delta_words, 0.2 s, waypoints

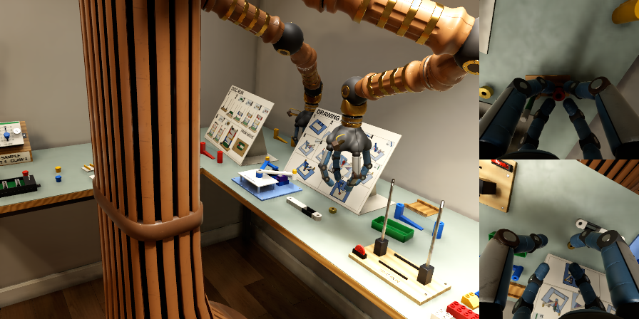R 343 503 1164, 0 100 0, -18 0 98, 60, tips 0 -40 179, 39 0 179, 0 40 179, -40 0 179. L 333 608 1766, 0 100 0, -12 0 99, 28, tips 0 24 179, 24 0 179, 0 -24 179, -24 0 179. Base. Camera 652, 1 36 93, 100 -4 0

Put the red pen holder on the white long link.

R right 0 open 1t500500500i500500500m500500500r500500499 L down 1 tipaway 0 open 1i500500500m500500500r501500499 B500500500
